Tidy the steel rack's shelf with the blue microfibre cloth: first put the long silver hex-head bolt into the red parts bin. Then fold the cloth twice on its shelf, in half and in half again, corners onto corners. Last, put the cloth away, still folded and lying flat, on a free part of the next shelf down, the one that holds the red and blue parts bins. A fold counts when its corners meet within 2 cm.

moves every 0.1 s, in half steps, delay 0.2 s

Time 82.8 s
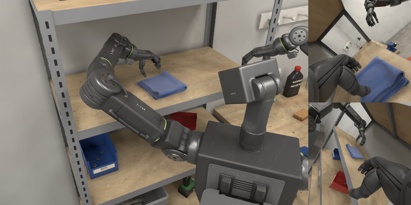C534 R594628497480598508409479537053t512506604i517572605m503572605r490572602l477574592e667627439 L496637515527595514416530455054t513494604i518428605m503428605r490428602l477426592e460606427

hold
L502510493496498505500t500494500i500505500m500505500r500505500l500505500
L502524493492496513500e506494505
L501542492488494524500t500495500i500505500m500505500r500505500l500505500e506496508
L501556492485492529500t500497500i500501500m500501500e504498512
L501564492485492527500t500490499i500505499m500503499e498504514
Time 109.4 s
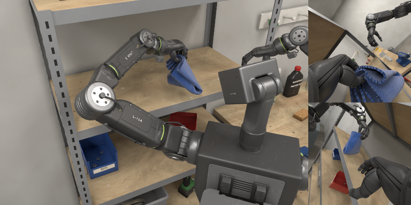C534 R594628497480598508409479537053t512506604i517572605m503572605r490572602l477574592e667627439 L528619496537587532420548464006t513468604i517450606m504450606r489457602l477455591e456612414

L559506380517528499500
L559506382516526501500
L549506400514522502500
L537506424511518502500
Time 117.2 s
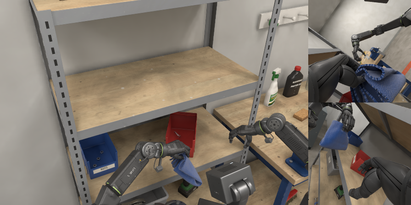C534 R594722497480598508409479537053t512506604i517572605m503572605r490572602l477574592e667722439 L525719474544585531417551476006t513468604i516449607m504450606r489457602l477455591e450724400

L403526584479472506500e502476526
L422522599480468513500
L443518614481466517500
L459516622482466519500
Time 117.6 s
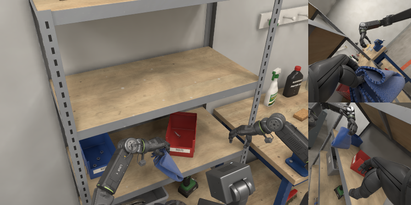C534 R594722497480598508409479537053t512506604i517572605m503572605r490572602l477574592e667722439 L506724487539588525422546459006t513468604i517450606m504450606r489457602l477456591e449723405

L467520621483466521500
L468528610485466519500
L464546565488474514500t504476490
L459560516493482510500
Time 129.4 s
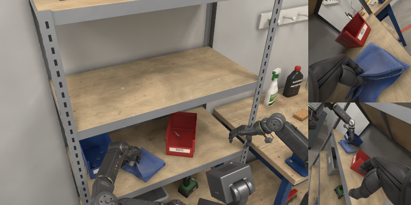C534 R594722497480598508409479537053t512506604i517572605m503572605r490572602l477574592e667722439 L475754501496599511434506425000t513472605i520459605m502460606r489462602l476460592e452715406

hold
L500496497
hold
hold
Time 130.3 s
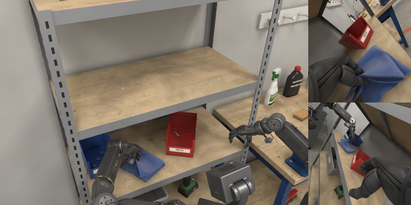C534 R594722497480598508409479537053t512506604i517572605m503572605r490572602l477574592e667721439 L475751500499599515436511424000t513472605i520458605m502460606r489462602l476460592e452716404

L500532493
L502526496
L502518496
L503510498
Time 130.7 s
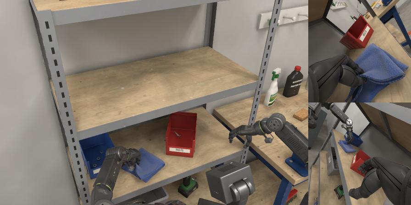C534 R594722497480598508409479537053t512506604i517572605m503572605r490572602l477574592e667722439 L475757499502598519438516423000t513472605i520458605m502460606r489462602l476460592e451719401

hold
L500500497
hold
hold
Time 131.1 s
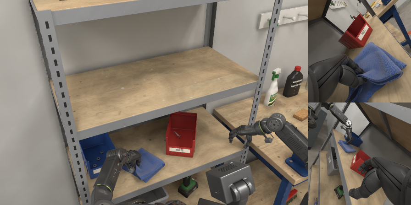C534 R594722497480598508409479537053t512506604i517572605m503572605r490572602l477574592e667722439 L475759499502598519438516423000t513472605i520458605m502460606r489462602l476460592e451720401

hold
L500488497t501478492i496510496m502504498r500497501l499497501
L499478496t500496498i499495501m501490501r498485503l496486503
L497462492502502499500t500518500i500475502m500471501r498468502l497471501
L494450489t500526499i500469500m500467500r499467499l502468498e500504497
L493442488500504497500t500527499i499472498m501477498r502479498
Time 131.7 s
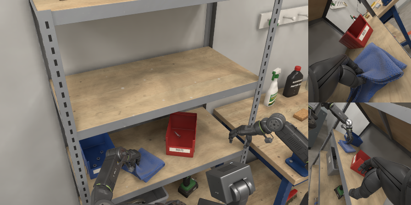C534 R594722497480598508409479537053t512506604i517572605m503572605r490572602l477574592e667722439 L474756499502598519437516424012t512474605i519452607m502448607r487446605l473445595e452719400

L493442488t500514499i498484497m501489498r502490498l503489497
L496450491t500504499i499493498
L497462492502502499500
L500476493t500499500
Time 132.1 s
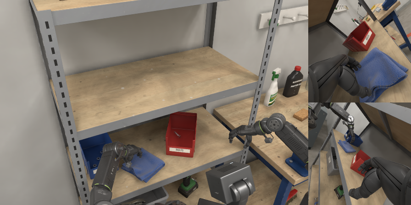C534 R594722497480598508409479537053t512506604i517572605m503572605r490572602l477574592e667722439 L473746497504598519436517425062t513498604i517424606m503424606r489424602l476423591e452719400

Ll501499500
hold
hold
L504506502499502498500
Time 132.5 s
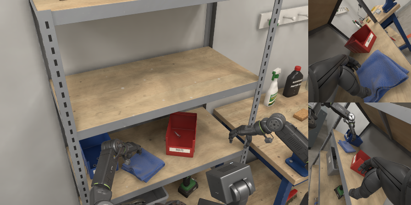C534 R594722497480598508409479537053t512506604i517572605m503572605r490572602l477574592e667722439 L473743496504598519436517425061t513498604i517424605m503424606r489424602l477423591e452719400

L509514508500502497500
L515528513501504494500
L519538518501506494500
L518540514501506494500
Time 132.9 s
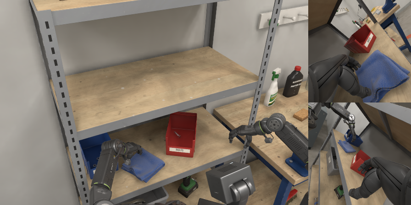C534 R594722497480598508409479537053t512506604i517572605m503572605r490572602l477574592e667722439 L474746498506598519435518426061t513498604i517423605m503424606r489424602l477423591e451720401

L516536508
L512530499
L511526494
L510522493
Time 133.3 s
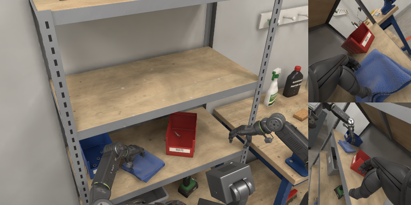C534 R594722497480598508409479537053t512506604i517572605m503572605r490572602l477574592e667722439 L477752500509598519434520428061t513498604i517423605m503424606r489424602l477423591e450722403

L508520491
L507516492
L505510494
hold
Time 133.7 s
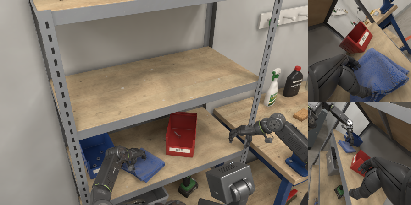C534 R594722497480598508409479537053t512506604i517572605m503572605r490572602l477574592e667722439 L478756499509598519434520428061t513498604i517423605m503424606r489424602l477423591e450722402

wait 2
L504496495502500499500
L507494492503500500500e498508494
L513494488
L517494482
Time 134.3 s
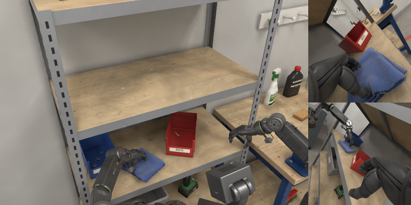C534 R594722497480598508409479537053t512506604i517572605m503572605r490572602l477574592e667722439 L479757499509598520434521428061t513498604i517423605m503424606r489424602l477423591e450723401

L520496480
L520498480
L518498484
L515498486
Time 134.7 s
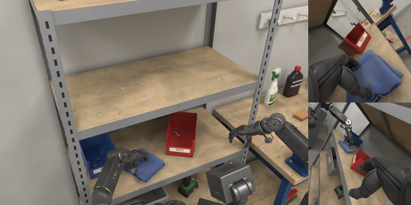C534 R594722497480598508409479537053t512506604i517572605m503572605r490572602l477574592e667722439 L481756496509598520434521428061t512498604i517423605m503424606r489424602l477423591e451723399

hold
hold
hold
hold
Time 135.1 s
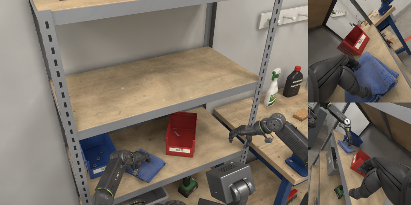C534 R594722497480598508409479537053t512506604i517572605m503572605r490572602l477574592e667722439 L483756495509598520434521428061t512498604i517423605m503424606r489424602l477423591e451722398

L500492497
L500484500
L497470502497502500500
L496460505
L495452506496502501500
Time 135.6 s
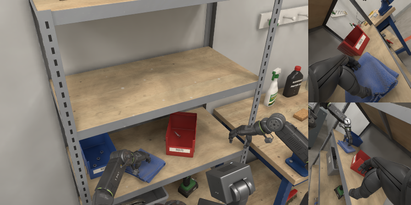C534 R594722497480598508409479537053t512506604i517572605m503572605r490572602l477574592e667722439 L483755495509598520434521428061t513498604i517423605m503424606r489424602l477423591e451722398

L496452505496502501500
L498460504
L500470503
L498482501498500501500
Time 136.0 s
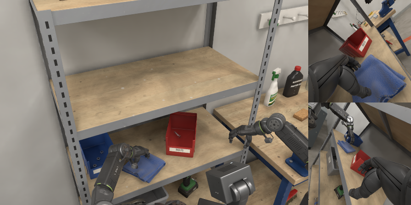C534 R594722497480598508409479537053t512506604i517572605m503572605r490572602l477574592e667722439 L482747496509598517433519429061t513498604i517423605m503424606r489424602l477423591e452719401

hold
hold
hold
L503504488499502498500t500497500i500503500m500503500r500502500l500503501
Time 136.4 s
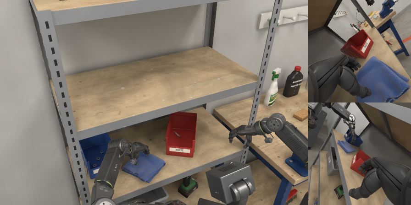C534 R594722497480598508409479537053t512506604i517572605m503572605r490572602l477574592e667722439 L482744497508598516432518428061t513498604i517423605m503424606r489424602l477423591e452718402

L503510478497502500500t500491500i500509500m500508500r500508500l500508501
L505518461494504499500t500496500i500504500m500505500r500506500l499506500e500518480
L507526450492506499500t500489499i500505500r500506500l499503499e495534474
L508532441489508498500t500499500m500502500r500502500l499496499e491546472
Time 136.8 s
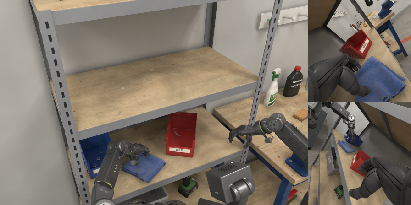C534 R594722497480598508409479537053t512506604i517572605m503572605r490572602l477574592e667722439 L482745495509598515432517429051t513492604i517429605m503429606r489428602l478430593e452718401

L506536442489510498500t500496500i500505500m500505500r500505500l500501499
L506538455492508499500t500498500i500505500l500504500
L504540469494504499500t501491499i500504500m500502499e498528484
L503540485t502477495i500511498m501506498e491536494
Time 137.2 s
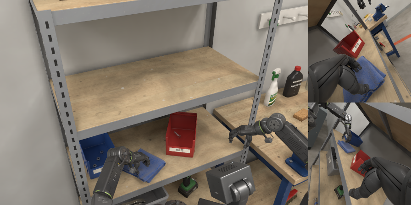C534 R594722497480598508409479537053t512506604i517572605m503572605r490572602l477574592e667722439 L483752484510599509428513432041t513487604i517434605m503434606r489434602l477432592e451726395

L501540492497500500500t500498500i500502500m500502500e492530499
L502532496t499507501i500498500e494518499
L500524497
hold
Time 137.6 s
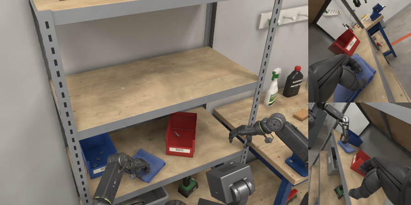C534 R594722497480598508409479537053t512506604i517572605m503572605r490572602l477574592e667722439 L484759483511599507428513432029t513479603i517439605m503436605r489435602l477433592e450731393

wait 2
Li501499501
Lm501499500
Li501498501
Lt500498500i500502500m500503500r500503500l500502500
L503500500505500496500t500495500i500506499m500505500r500505500l500504500
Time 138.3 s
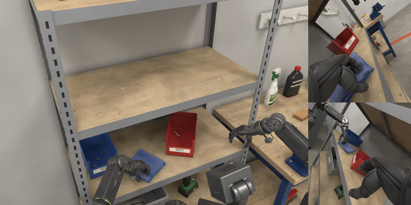C534 R594722497480598508409479537053t512506604i517572605m503572605r490572602l477574592e667722439 L483761483511599507428513432037t512485604i518436606m504436605r489435602l477433592e450731393

L505500504508500494500r500505500
L505500506i500505500m500505500r500506500l500504500
L505500506t500497500i500504500m500505500r500506500l500504500
L506500508502500499500t500497500i500504500m500505500r500506500l500505500
L506500508t500497500i500504500m500505500r500506500l500505500
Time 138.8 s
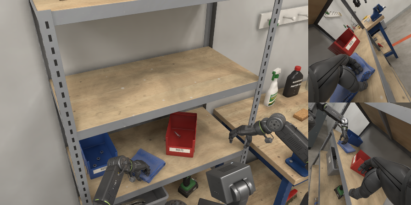C534 R594722497480598508409479537053t512506604i517572605m503572605r490572602l477574592e667722439 L484761484514599510428517432026t512481604i518442605m504442605r489442602l477438592e450733393

L506500508t500497500i500504500m500505500r500506500l500505500
L506500508t500496500i500504500m500504500r500506500l500506500
L504498509t500496500i500504500m500504500r500506500l501506500
L504498509t500496500i500503500m500504500r500506499l501506500
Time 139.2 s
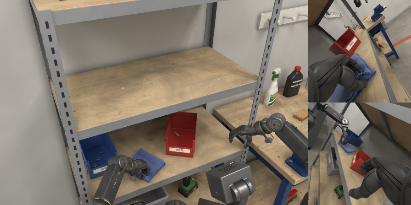C534 R594722497480598508409479537053t512506604i517572605m503572605r490572602l477574592e667722439 L485761485514598510428517432017t513478604i518448605m504448605r489449603l476445592e449732395

L504498509t500496500i500503500m500504500r500506499l500506500
L506500508t500495500i500503500m500504500r500506500l500506500
L506500508t500495500i500503500m500504500r500505500l500506500
L506500508t500494499i500504500m500504500r501505500l500506500
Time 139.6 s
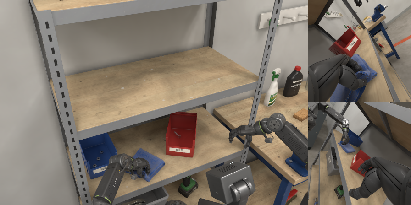C534 R594722497480598508409479537053t512506604i517572605m503572605r490572602l477574592e667722439 L486761487514598510428517432010t513475605i518452605m504453605r489455602l477451592e449732397

Lt500493499i500504500m500505500l500505499
Lt500497499i500505500m500505500
L502500499i500506499m500506499
L502500499i499506498
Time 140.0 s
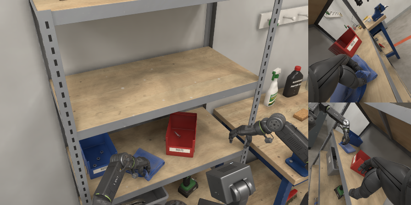C534 R594722497480598508409479537053t512506604i517572605m503572605r490572602l477574592e667722439 L487761489514599510428517432006t513474605i518455606m504456606r490461603l477459592e448731398

Lt500489498i499503499m500502499
Lt501482495i499506497m500504497
Lt502476492i499510496m500505497
Lt502476492m500506497
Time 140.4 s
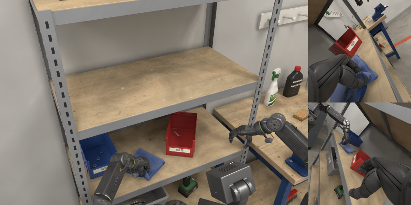C534 R594722497480598508409479537053t512506604i517572605m503572605r490572602l477574592e667722439 L487760489514598510428517432004t513474605i518457606m503458606r490461602l477460591e448731398

Lt502477492
hold
Li498511495m501507496
L502494499
L503488498t502477492
L503480498
L505474496
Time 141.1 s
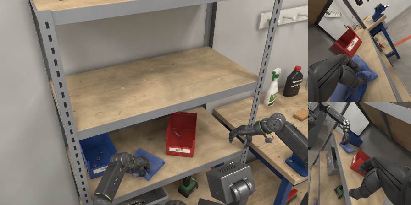C534 R594722497480598508409479537053t512506604i517572605m503572605r490572602l477574592e667722439 L487760489514598510428517432003t513473605i519457606m502458606r490461602l477460591e448731399

L505474496e498502507
L505480496e498502507
L503488498
hold
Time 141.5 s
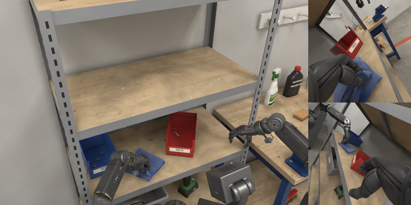C534 R594722497480598508409479537053t512506604i517572605m503572605r490572602l477574592e667722439 L487757489514599510428517432002t513472605i519457606m502458606r490461602l477460591e448730399

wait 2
L503500498
L506500498
L512504499
L516506498
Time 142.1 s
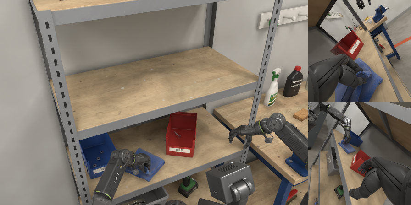C534 R594722497480598508409479537053t512506604i517572605m503572605r490572602l477574592e667722439 L488755489514598510428517432002t513472605i519457606m502458606r490461602l477460591e448730399

L514512499
L510514497
L506514498
L503510498
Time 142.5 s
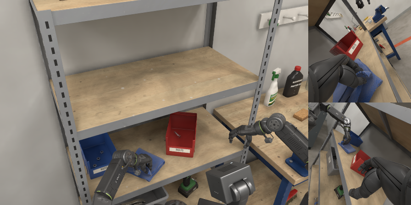C534 R594722497480598508409479537053t512506604i517572605m503572605r490572602l477574592e667722439 L490757489514598510428517432002t513472605i519457606m502458606r490461602l477460591e448730400

hold
hold
hold
L499494498i498511496m501507497l500500501
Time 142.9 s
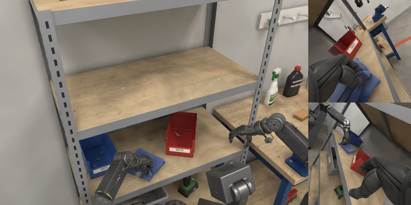C534 R594722497480598508409479537053t512506604i517572605m503572605r490572602l477574592e667722439 L490759489514598510428517432002t513472605i519457606m502458606r490461602l477460591e448730399

L498484497t501488495i498502499m501498499r498492501l498493502
L495472496t500507499i500485501m500486500r498480502l498483503
L495462496500502497500t500519499i499476500m500470500r499467501l500470500
L494454495t500522500i499475499m501475500r500477499l502475499
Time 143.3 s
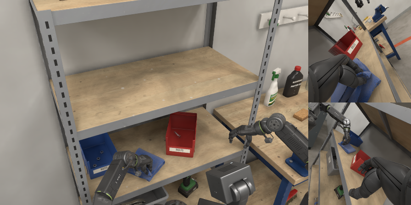C534 R594722497480598508409479537053t512506604i517572605m503572605r490572602l477574592e667722439 L490757489514598510428517432007t513473605i518454607m503453606r488453604l475453594e448730400

L492452496i499482498r502489498l502484498
L492452496t500507500i500492499r501495498l502493498e497498510
L492454496502502499500l501497499
L495460496
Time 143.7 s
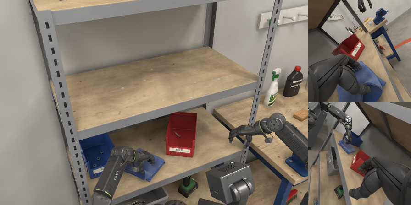C534 R594722497480598508409479537053t512506604i517572605m503572605r490572602l477574592e667722439 L488750489515598510428518433052t513493605i518429605m503429606r489431603l476427593e448729400

L496472495t500499500l500499499
L498484497
L500492497
Ll500499500
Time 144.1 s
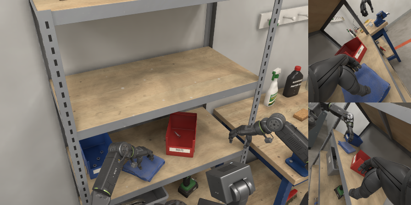C534 R594722497480598508409479537053t512506604i517572605m503572605r490572602l477574592e667722439 L487744488516598511428519434053t513494605i518428605m504428606r489427602l478428593e448729402

Ll500499500
hold
Ll499498499
L497494492
L488488484502498503500
L474480472502496506500l500499500
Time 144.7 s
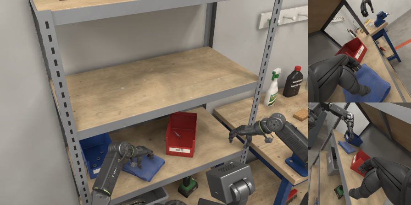C534 R594722497480598508409479537053t512506604i517572605m503572605r490572602l477574592e667722439 L487743488516598511428519434053t513493605i518428605m504428606r489427602l477429593e448729401

L461472459504494509500
L459468456506492511500
L464472459504494509500l500498499
L475480471503496508500
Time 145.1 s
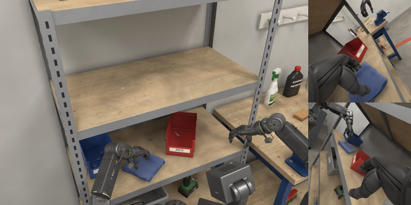C534 R594722497480598508409479537053t512506604i517572605m503572605r490572602l477574592e667722439 L481739483511598514429518432053t513493605i518428605m504428606r489427602l477428593e450729395

R502500499 L488488484501498504500
Ll500499500
L500498497l500499500
hold
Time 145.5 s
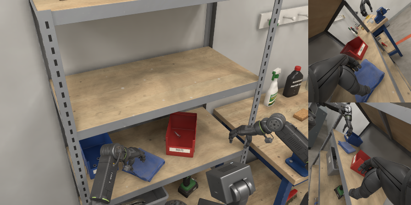C534 R594722497480598508409479537053t512506604i517572605m503572605r490572602l477574592e667722439 L478737480508599515430516431053t513493605i518428605m504428606r489427602l478430593e451729392

Ll499498499
L505498496
L520494493500506497500
L539488488502512493500l500499500e492514509
L568480481504522489500
L592474473505532486500
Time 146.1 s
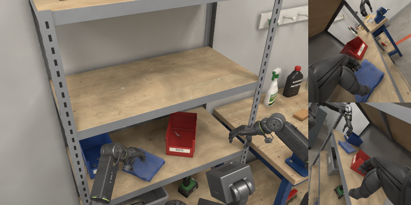C534 R594722497480598508409479537053t512506604i517572605m503572605r490572602l477574592e667722439 L480736479509599515429517432053t513493605i518428605m504428606r489427602l478430593e451729393

L607472469505536484500l499498499
L610472469507538482500l499498499
L595476473505532484500e482514539
L571480478505524486500l500499500
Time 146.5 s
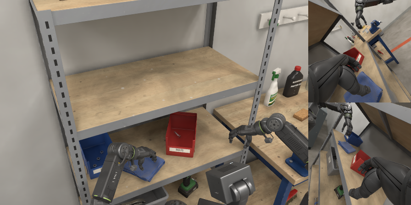C534 R594722497480598508409479537053t512506604i517572605m503572605r490572602l477574592e667722439 L495732475519597515419524446053t513493605i518428605m504428606r489427602l477429593e449731397

L542488486
L521494491
Ll500498499
Ll500498499
